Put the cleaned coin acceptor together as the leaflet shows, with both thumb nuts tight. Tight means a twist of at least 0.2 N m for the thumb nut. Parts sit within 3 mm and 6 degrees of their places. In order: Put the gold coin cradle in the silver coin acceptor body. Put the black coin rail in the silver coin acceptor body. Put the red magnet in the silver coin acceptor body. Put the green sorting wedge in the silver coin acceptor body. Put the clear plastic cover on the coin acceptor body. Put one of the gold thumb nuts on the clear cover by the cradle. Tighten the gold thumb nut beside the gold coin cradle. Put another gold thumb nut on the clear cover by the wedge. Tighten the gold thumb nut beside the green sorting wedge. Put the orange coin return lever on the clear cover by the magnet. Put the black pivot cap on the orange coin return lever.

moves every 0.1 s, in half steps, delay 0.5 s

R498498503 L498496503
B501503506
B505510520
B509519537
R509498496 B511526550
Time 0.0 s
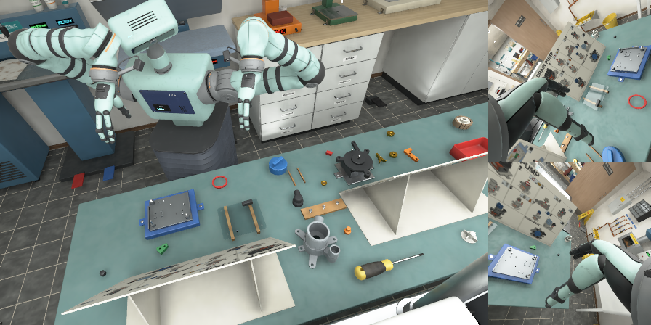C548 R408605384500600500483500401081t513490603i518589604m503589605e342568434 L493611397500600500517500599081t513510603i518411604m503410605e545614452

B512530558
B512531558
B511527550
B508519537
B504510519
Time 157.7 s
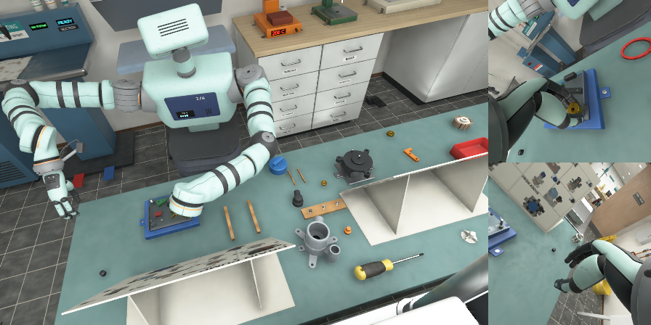C548 R370646350500600500526500403035t512516605i518563605m503563606e316602429 L441669357500600500573500432024t514481605i519444605m503444605e503637393

L503496503500452500500
L503496503500428500500
L501496503500410500500
L501496503499404502500
L500496500499404502500
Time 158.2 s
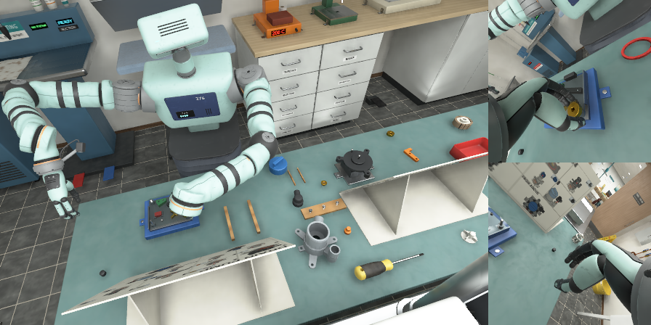C548 R370646350500600500526500403035t512516605i518563605m503563606e316601429 L441669357500600500576499435035t513485605i518437605m503437605e505638393

L500496500499404502500e540490512
L499496502499404502500
L501496503499404502500
L501496503499404502500
L501496503499404502500
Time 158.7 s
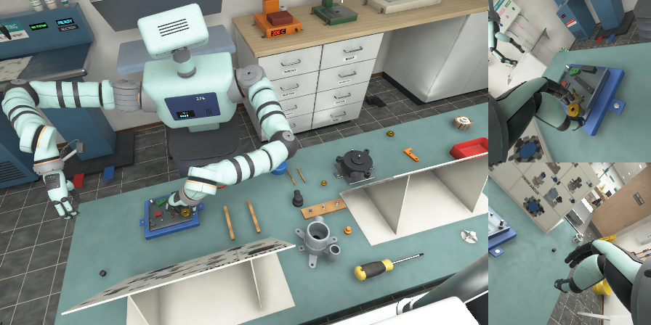C548 R370646350500600500526500403035t512516605i518563605m503563606e316602429 L441669357502600500600498506035t513485605i518437605m504437605e523640397

L502496501500404500500
L502496501500404500500
L502496501498402499500
L504496501499402497500
L504494501501406498500
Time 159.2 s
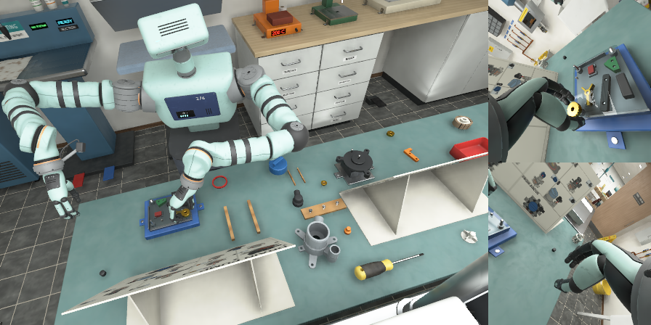C548 R370646350500600500526500403035t512516605i518563605m503563606e316601429 L441669357500600501556499583035t513485605i518437605m504437605e524631397

L503494503501418498500
L503496503501436498500
L503496503501466498500
hold
L503496503500498500500
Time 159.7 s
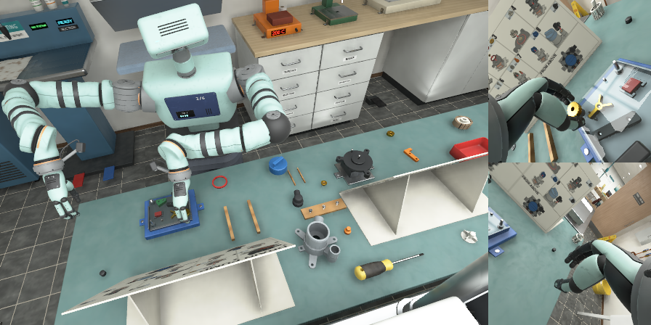C548 R370646350500600500526500403035t512516605i518563605m503563606e316601429 L441669356499600500468499595035t513485605i518437605m504437605e505615393

Lt500497500i500503500m500502501
Lt500494500i500505500m500504501
Li500505500m500505500
Lt500495500i500505500m500506500
Lt500498500i500505500m500506500
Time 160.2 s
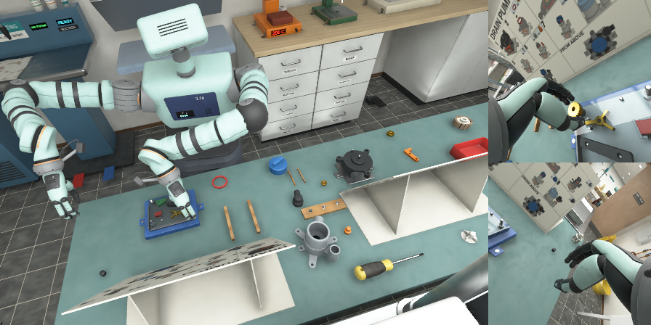C548 R370646350500600500526500403035t512516605i518563605m503563606e316601429 L441669356500600500435500576035t513485605i518437605m504437605e496609394

Lt500501500i500505500m500505500
Li500506500m500506500
Li500501500m499506500
L501498503500504500500m499506500
L499498502500522500500t500494499i500505499m500501499e521526495
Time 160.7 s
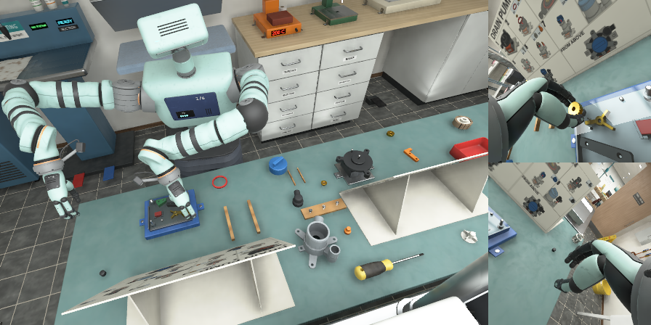C548 R370646350500600500526500403035t512516605i518563605m503563606e316601429 L441668356500600500434500575024t513480605i518444605m504443606e496609394

L499498502500544500500t501488497i500509497m501503497
L499498502500564500500t501483496i499513496m501505497
L499500502500580500500t501483496
L499498504499586502500t501486496i499511496
L499498504499586502500t502484496i500512496
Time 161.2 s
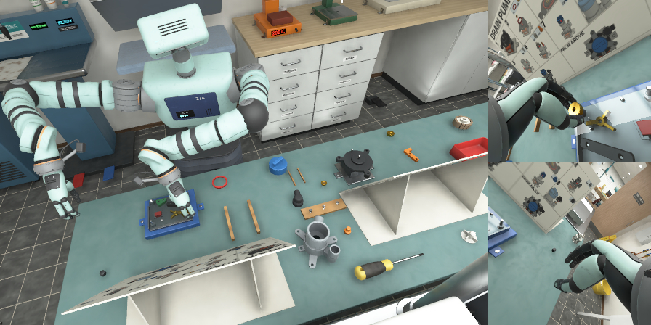C548 R370646350500600500526500403035t512516605i518563605m503563606e316601429 L441668356500600500437500578021t513481605i518446606m503449606e498611393

L501498504499586502500
L501498504500586500500
L499498504500586500500
L499498504501586503500
L501498504501586503500
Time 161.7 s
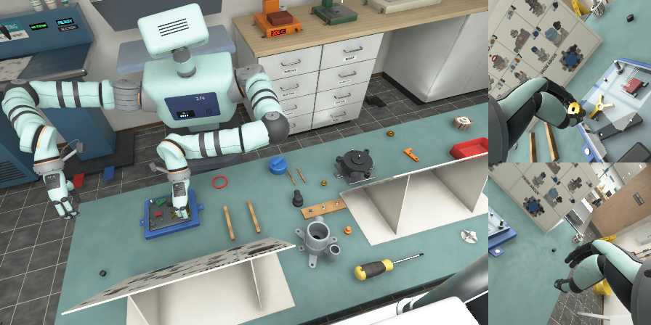C548 R370646350500600500526500403035t512516605i518563605m503563606e316601429 L441669356500600501501499600018t513478604i517447606m504449605e516626394

L501498504500586500500
L501498504500586500500e482532498
L501498504500586500500
L502498505500586500500
L502496505500586500500
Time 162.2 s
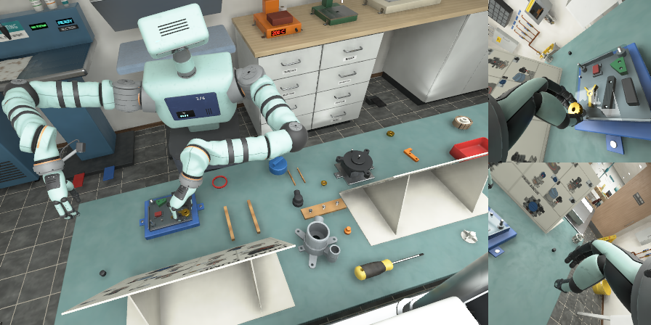C548 R370646350500600500526500403035t512516605i518563605m503563606e316601429 L441669356500600501574499568017t513478604i518448606m504449605e526636398

L502498505500586500500
L502498505499584502500
L502498505497572501500
L502498505498554499500
L502496505499530497500
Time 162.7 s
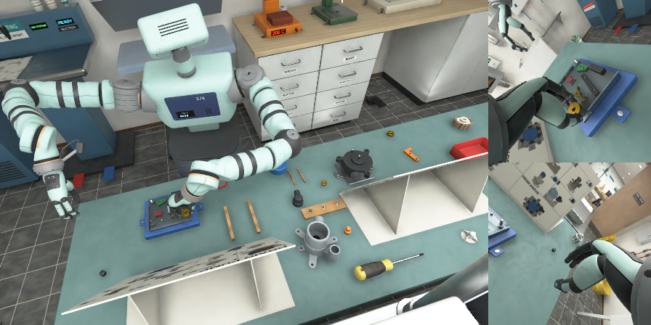C548 R370646350500600500526500403035t512516605i518563605m503563606e316601429 L441669356501600501600499492017t513478605i518448606m504449605e517641396

hold
L505498504
Lt503483495m500503499
Lt502487497i499509497
Lt501496499i500503499m500501499
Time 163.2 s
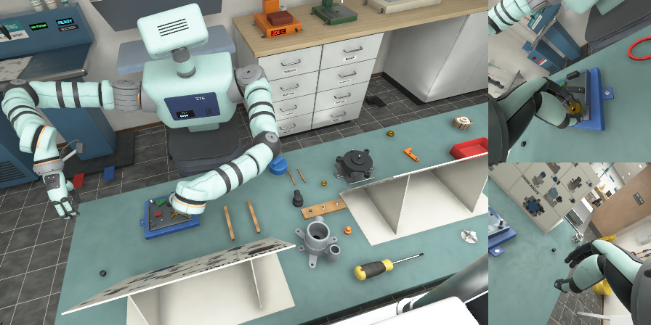C548 R370646350500600500526500403035t512516605i518563605m503563606e316601429 L441669357499600500574501433017t513479605i518448606m504449605e503637393

Lt500501500i500499500m500499500
Lt500501500i500499500m500499500
Lt500502500i500498500m500498500
L503498503500500500500t500502500i500498500m500498500
Lt501505500i500493500m500493500
Lt500506500i500491500m500489500
L501496503t500503500m500492500
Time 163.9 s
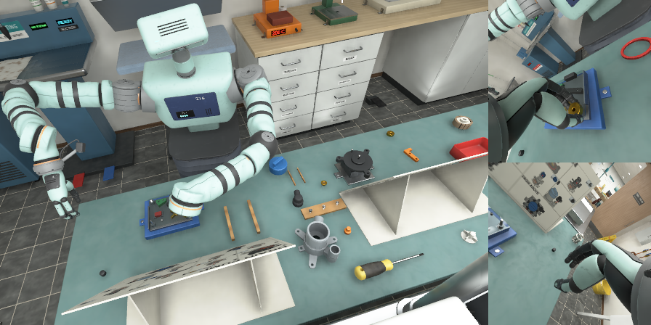C548 R370646350500600500526500403035t512516605i518563605m503563606e316601429 L441669357500600500573500432021t512481605i519446606m503448605e503637393

Lt500500499i499497500
Lt500499500
Lt500499500
L503498503500496500500
L503498503500474500500
L501496503500450500500
